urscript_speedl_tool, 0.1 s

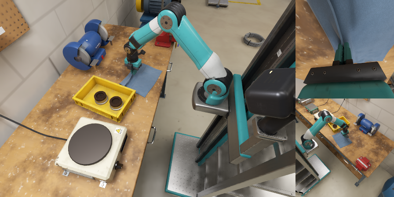R -95 719 757, 0 100 0, 89 0 -45, 3. Camera 1644, -1 80 60, 100 1 0

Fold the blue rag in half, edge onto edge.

speedl(in_tool([-0.001, 0.200, 0.006, 0.00, 0.00, 0.00]), a=5)
rq_move(255)
